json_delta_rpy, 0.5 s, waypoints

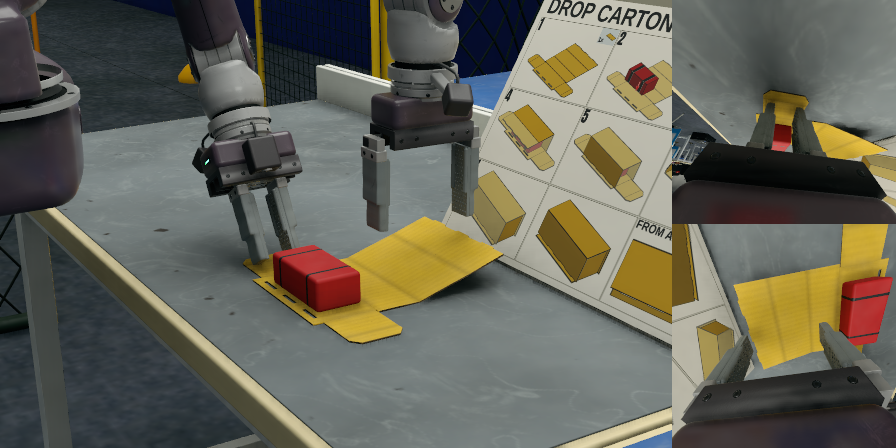R 515 -21 68, -3 0 -100, -100 -1 3, 94. L 392 83 19, 1 -50 -86, 100 1 1, 27. Base. Camera -74 -965 416, 44 84 -31, 88 -47 -3

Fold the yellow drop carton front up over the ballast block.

{"right": {"position": {"x": 8.1, "y": -0.6, "z": -13.8}, "rotation": {"roll": -0.1, "pitch": -0.3, "yaw": 0.0}}, "left": {"position": {"x": -0.3, "y": -0.3, "z": -3.9}, "rotation": {"roll": 0.7, "pitch": 0.2, "yaw": 0.1}}, "base": {"forward": 0.1, "left": 0.1, "turn_left": 0.0}}
